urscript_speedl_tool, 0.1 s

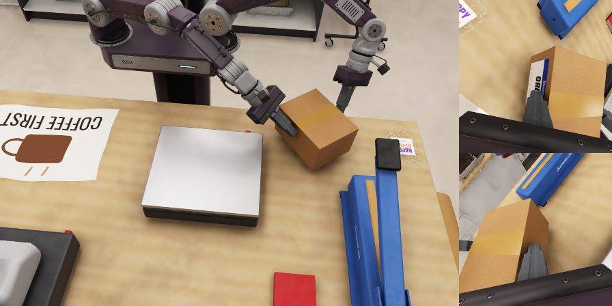R 206 895 768, 69 67 -27, -60 34 -72, 0. L 363 890 847, -21 90 -39, -83 -37 -41, 0. Camera 1003, 2 79 61, 100 -2 0

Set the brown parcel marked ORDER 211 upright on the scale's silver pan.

speedl(in_tool([0.026, -0.012, -0.030, 0.00, 0.00, 0.00]), a=5) # right
rq_move(255) # right
speedl(in_tool([0.010, 0.019, -0.034, 0.00, 0.00, 0.00]), a=5) # left
rq_move(255) # left
